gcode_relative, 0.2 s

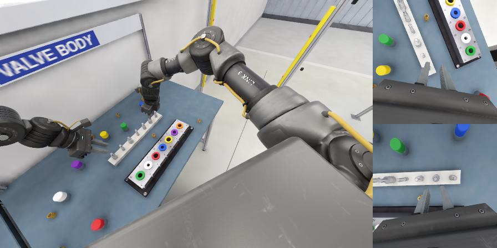R 637 -48 114, 18 17 -97, 70 -72 0, 26. L 495 192 151, -1 -44 -90, -100 1 0, 26. Base. Camera 118 -32 658, 54 -26 -80, -43 -90 0

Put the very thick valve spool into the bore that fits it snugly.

T1 G91 G1 X9.9 Y5.4 Z-8.6 A0.2 B-0.6 C0.8 S26.2
T2 G91 G1 X3.4 Y18.9 Z-27.8 A-2.6 B0.2 C9.1 S25.6
